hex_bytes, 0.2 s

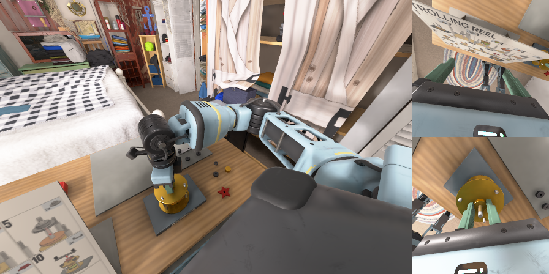R -114 398 246, -1 100 0, -10 0 99, 27. L -426 166 -32, 0 100 0, 75 0 67, 110. Base. Head -42 39. Camera 504, 0 63 78, 100 0 0

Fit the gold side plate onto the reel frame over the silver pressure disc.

7F380B80D8008008009C2800800800800800800000800800800800800
